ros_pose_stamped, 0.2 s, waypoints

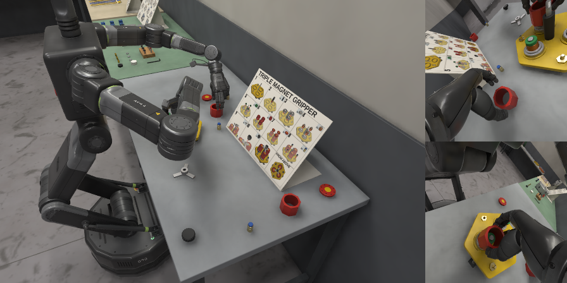R 277 -133 919, 0 0 -100, -39 92 0, 53, tips 15 11 124, 24 79 125, 6 79 126, -10 43 56, -22 42 51. L 525 -19 890, 0 0 -100, 11 99 0, 73, tips 15 -3 124, 24 -91 126, 7 -90 126, -10 -40 66, -21 -39 59. Base. Camera 59 -1040 1597, 30 70 -65, 92 -40 0
right_pose: {position: {x: 0.2774, y: -0.1334, z: 0.9193}, orientation: {x: -0.197, y: 0.980, z: 0.001, w: 0.002}}
right_gripper: {position: 0.0528}
right_thumb: {thumb_x: 0.0155, thumb_y: 0.0111, thumb_z: 0.1245}
right_index: {index_x: 0.0238, index_y: 0.0789, index_z: 0.1255}
right_middle: {middle_x: 0.0064, middle_y: 0.0790, middle_z: 0.1256}
right_ring: {ring_x: -0.0101, ring_y: 0.0427, ring_z: 0.0561}
right_little: {little_x: -0.0218, little_y: 0.0415, little_z: 0.0513}
left_pose: {position: {x: 0.5250, y: -0.0193, z: 0.8902}, orientation: {x: -0.055, y: -0.999, z: 0.001, w: 0.001}}
left_gripper: {position: 0.0731}
left_thumb: {thumb_x: 0.0147, thumb_y: -0.0026, thumb_z: 0.1245}
left_index: {index_x: 0.0238, index_y: -0.0909, index_z: 0.1257}
left_middle: {middle_x: 0.0066, middle_y: -0.0904, middle_z: 0.1256}
left_ring: {ring_x: -0.0097, ring_y: -0.0404, ring_z: 0.0660}
left_little: {little_x: -0.0211, little_y: -0.0390, little_z: 0.0594}
base: {forward: 0.0000, left: 0.0000, turn_left: 0.000}

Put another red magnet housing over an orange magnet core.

right_pose: {position: {x: 0.2774, y: -0.1333, z: 0.9198}, orientation: {x: -0.197, y: 0.980, z: 0.000, w: 0.002}}
right_gripper: {position: 0.0380}
right_thumb: {thumb_x: 0.0160, thumb_y: 0.0341, thumb_z: 0.1205}
right_index: {index_x: 0.0228, index_y: 0.0671, index_z: 0.1241}
right_middle: {middle_x: 0.0064, middle_y: 0.0682, middle_z: 0.1233}
right_ring: {ring_x: -0.0106, ring_y: 0.0423, ring_z: 0.0565}
right_little: {little_x: -0.0211, little_y: 0.0407, little_z: 0.0521}
left_pose: {position: {x: 0.5249, y: -0.0192, z: 0.8904}, orientation: {x: -0.055, y: -0.999, z: 0.001, w: 0.001}}
left_gripper: {position: 0.0738}
left_thumb: {thumb_x: 0.0153, thumb_y: -0.0022, thumb_z: 0.1244}
left_index: {index_x: 0.0238, index_y: -0.0911, index_z: 0.1256}
left_middle: {middle_x: 0.0066, middle_y: -0.0914, middle_z: 0.1256}
left_ring: {ring_x: -0.0098, ring_y: -0.0404, ring_z: 0.0662}
left_little: {little_x: -0.0209, little_y: -0.0397, little_z: 0.0585}
base: {forward: -0.0001, left: 0.0001, turn_left: 0.000}
